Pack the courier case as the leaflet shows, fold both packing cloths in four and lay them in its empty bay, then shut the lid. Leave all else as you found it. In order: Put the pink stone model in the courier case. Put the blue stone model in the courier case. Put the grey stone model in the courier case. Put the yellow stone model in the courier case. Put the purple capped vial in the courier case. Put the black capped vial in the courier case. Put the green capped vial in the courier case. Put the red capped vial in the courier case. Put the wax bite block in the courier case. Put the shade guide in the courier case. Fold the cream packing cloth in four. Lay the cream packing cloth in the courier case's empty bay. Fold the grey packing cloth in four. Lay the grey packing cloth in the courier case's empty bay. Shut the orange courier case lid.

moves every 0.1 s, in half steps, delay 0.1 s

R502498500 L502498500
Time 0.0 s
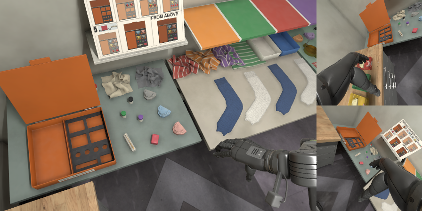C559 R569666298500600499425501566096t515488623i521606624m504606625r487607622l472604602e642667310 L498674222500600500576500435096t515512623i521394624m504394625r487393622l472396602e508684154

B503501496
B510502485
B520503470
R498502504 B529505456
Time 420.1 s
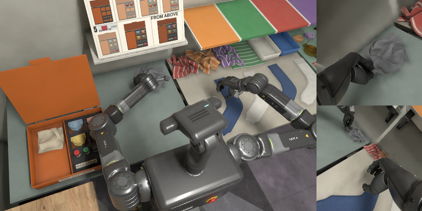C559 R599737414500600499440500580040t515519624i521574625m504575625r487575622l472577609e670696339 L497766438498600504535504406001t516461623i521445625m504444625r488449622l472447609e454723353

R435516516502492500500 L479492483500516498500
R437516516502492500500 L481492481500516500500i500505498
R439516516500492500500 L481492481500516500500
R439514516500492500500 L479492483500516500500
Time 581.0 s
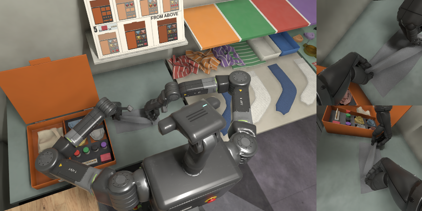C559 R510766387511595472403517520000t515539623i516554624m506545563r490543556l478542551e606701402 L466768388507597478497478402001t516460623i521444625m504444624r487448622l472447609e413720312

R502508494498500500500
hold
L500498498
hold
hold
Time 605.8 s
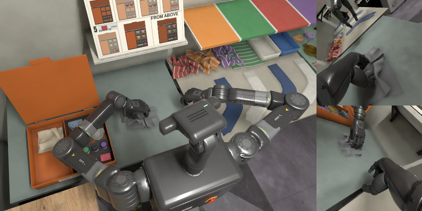C559 R556749401494600503413494550028t515517625i515576625m506543574r490540566l479540559e656694371 L492771393501600502404502472040t516472623i520416626m504418625r488415622l472399604e423727325

Lt500504501m500505500r500507500l500506502
Lr500505500l500501500
Li501502499m500503500r500504500
Lt500504500m500501500r500502500l500497499
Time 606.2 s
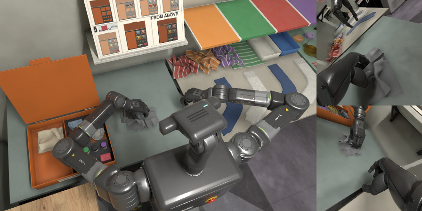C559 R556749401494600503413493550028t515517625i515576625m506543574r490540566l479540559e656694371 L492771393502600502404502471037t516474624i520420626m504424625r488425622l473409608e423727325

Lt499506501i500502500r500499500l499504501
Lt499508501i500502500m500499500r500497500l500514502
Lt499508501i500503500l499512502
Lt500508501
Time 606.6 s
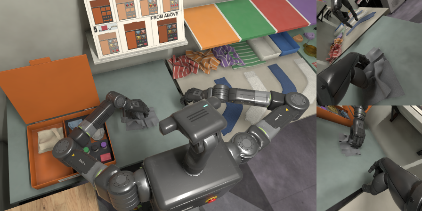C559 R556749401494600503413494550028t515517625i515576625m506543574r490540566l479540559e656694371 L492771393501600502404502471038t515477624i521422625m504425625r488425622l472412609e423727325

Lt500507501i500501500l500504500
Lt500507500
Lt500506500
Lt500506500
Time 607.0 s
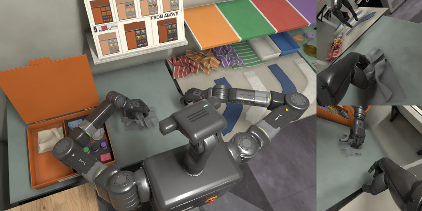C559 R556749401494600503413494550028t515517625i515576625m506543574r490540566l479540559e656694371 L492771393501600502404501471043t515482624i521424625m504424625r488424622l472421609e423727326

hold
Lt501503501
Lt501498500i500502500r500503500l500503500
Lt501490499i500505499m500502499r500505500l500505500
Lt501483497i500508499m500504499l500505500
Lt501485498r500504500l500504500
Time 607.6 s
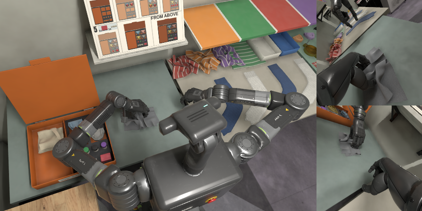C559 R556749401494600503413494550028t515517625i515576625m506543574r490540566l479540559e656694371 L492771393501600501404501471040t515481624i521427625m504425625r488427622l472425609e423727326

Lt501492499m500504500r500504500l500503500
Lt500499500r500504500l500504500
Lt500502501r500504500l500504500
Lt500503501m500502500r500503500
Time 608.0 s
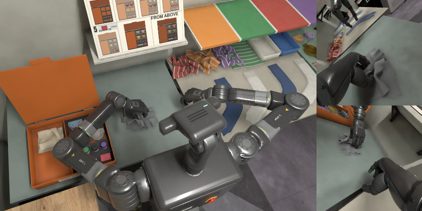C559 R556749401494600503413494550028t515517625i515576625m506543574r490540566l479540559e656694371 L492772393501600502404502471025t515471622i521431624m504429624r488432622l472429609e423727325

Li500500501m500501501l500502500
Lr500502500l500502500
Lt500504501
Lm500501500
Lt500507501i500495500m500496500r500495500l500495501
Lt500515502i500487501m500488501r500487501l501488501
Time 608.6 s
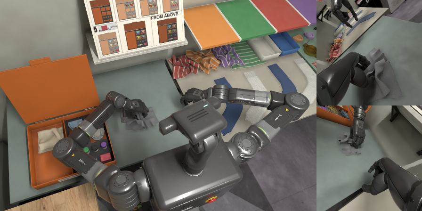C559 R556749401494600503413494550028t515517625i515576625m506543574r490540566l479540559e656694371 L492771393501600502404502471027t515473623i521432625m504430625r488435622l472433609e423727325

Lt500519501i500482500m500483500r500481500l500480500
Lt500519501i500484500m500485500l501485499
Lt500516499i500490499m500490499r500489499
Lt500512499i500497500m500497500l500496499
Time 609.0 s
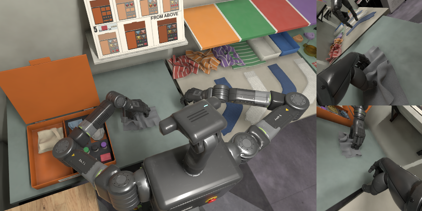C559 R556749401494600503413493550028t515517625i515576625m506543574r490540566l479540559e656694371 L492771393501600502404502471061t515490625i521414625m504413625r488416622l472414610e423727325

Lt501508499
Lt501505500i500501500m500501500
Lt501499500i500501500r500501500l500501500
Lt501487501i500505500m500503500r500504500l500505500
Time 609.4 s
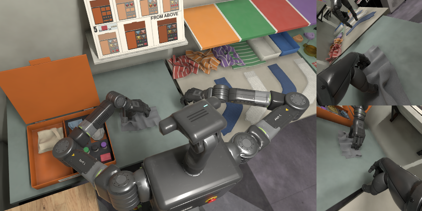C559 R556749401494600503413494550028t515517625i515576625m506543574r490540566l479540559e656694371 L492771393501600502404502471072t515499624i521412625m504412625r488413622l472410609e423727326

Lt501478500i500509500m500505500
Lt501475499i500511500m500506500r500504500
Lt501483499m500505500r500505500l500503500
Lt500493499i500505500m500506500r500508500l500507500
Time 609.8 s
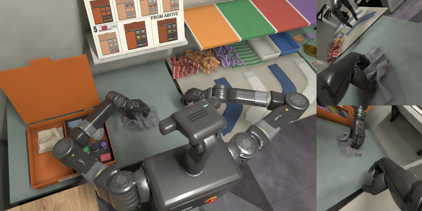C559 R556749400494600503413494550028t515517625i515576625m506543574r490540566l479540559e656694371 L492771393501600501404501471045t515480624i521421625m504417625r488417622l472415609e423727325

Lt500503501i500499500m500501500r500503500l500503500
Lt499516502i500489501m500491501r500490501l500494499
Lt499527501i500479500m500481500r500481500l500482497
Lt500529500i500479499m500482500r500481499l500481495
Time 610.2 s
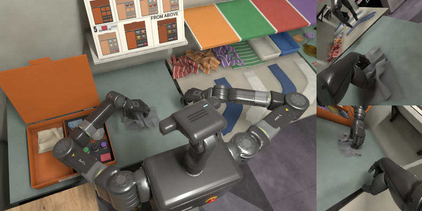C559 R556749400494600503413494550028t515517625i515576625m506543574r490540566l479540559e656694371 L492771393501600502404502471050t515482625i521417626m504415626r488416622l472416609e423727325

L496506498498500500500t501526498i500487499r500487499l500488496
L496504498t501517497
Lt501511497m500498500
Lt500505498
